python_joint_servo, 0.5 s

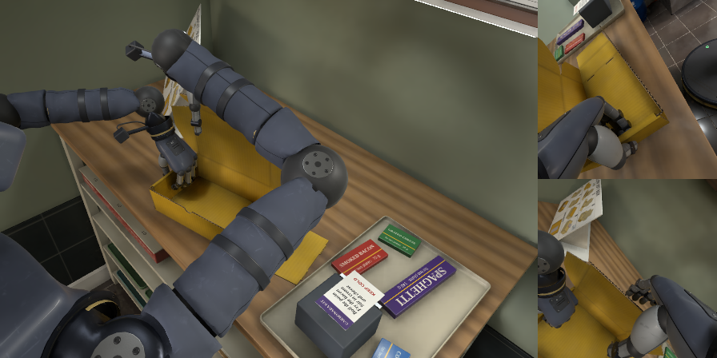R joints 108 20 -79 93 71 -94 69, 562 -17 1163, 4 0 -100, 100 3 4, 80, tips 15 -1 124, 21 94 125, 4 94 125, -12 94 121, -28 95 107. L joints 90 31 -94 81 108 -71 -52, 556 105 926, 4 23 -97, 13 96 24, 4, tips 15 -34 123, 20 -53 124, 4 -53 123, -12 -53 121, -28 -54 109. Torso joints 659. Base. Camera -72 -450 1653, 69 31 -66, 44 -90 3
right.servo_j([1.890, 0.351, -1.377, 1.624, 1.239, -1.633, 1.197])
right.gripper.move(0.080)
right.move_thumb(0.015, -0.001, 0.124)
right.move_index(0.021, 0.094, 0.125)
right.move_middle(0.004, 0.094, 0.125)
right.move_ring(-0.012, 0.094, 0.121)
right.move_little(-0.028, 0.095, 0.107)
left.servo_j([1.570, 0.548, -1.632, 1.412, 1.891, -1.240, -0.908])
left.gripper.move(0.004)
left.move_thumb(0.015, -0.034, 0.123)
left.move_index(0.020, -0.053, 0.124)
left.move_middle(0.004, -0.053, 0.123)
left.move_ring(-0.012, -0.053, 0.121)
left.move_little(-0.028, -0.054, 0.109)
torso.move(0.659)
base.move(0.000, 0.000, 0.000)

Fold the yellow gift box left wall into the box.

right.servo_j([1.887, 0.347, -1.379, 1.609, 1.238, -1.628, 1.188])
right.gripper.move(0.079)
right.move_index(0.021, 0.094, 0.126)
left.servo_j([1.540, 0.535, -1.642, 1.388, 1.881, -1.227, -0.925])
left.gripper.move(0.000)
left.move_thumb(0.019, -0.065, 0.108)
left.move_index(0.020, -0.038, 0.117)
left.move_middle(0.004, -0.047, 0.120)
left.move_ring(-0.012, -0.050, 0.120)
torso.move(0.658)
